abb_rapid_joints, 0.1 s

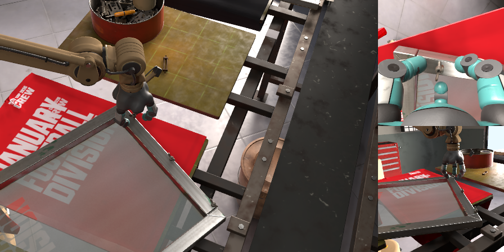R joints 13 62 117 0 90 79, 731 -159 61, 0 0 -100, -3 -100 0, 45, tips 0 -33 120, 28 16 119, -29 17 119. Torso joints 228. Camera 542 -850 1001, 27 52 -81, 92 -39 6
MoveAbsJ [12.7,61.6,117.1,-0.2,90.2,78.7], vmax, fine, tool0;
g_MoveTo 45.2;
Set_thumb [0.0,-32.9,119.7];
Set_index [28.5,16.4,119.4];
Set_middle [-28.9,16.7,119.5];
Set_torso [227.6];

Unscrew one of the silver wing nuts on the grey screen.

MoveAbsJ [12.6,61.5,117.0,-0.6,90.1,105.8], vmax, fine, tool0;
g_MoveTo 45.1;
Set_thumb [0.0,-32.8,119.7];
Set_index [28.1,16.8,119.5];
Set_middle [-29.1,16.4,119.1];
